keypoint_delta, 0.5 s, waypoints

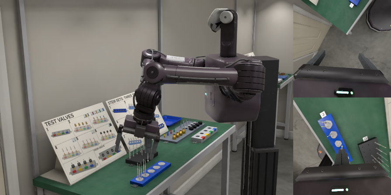R -3 607 1567, 0 100 0, -62 0 79, 1. L -50 459 1170, -24 96 12, 97 25 -2, 110. Base. Camera 1519, 0 22 97, 100 2 0

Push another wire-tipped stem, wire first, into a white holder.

R497520449496499503501499496 L500500500 B500500500
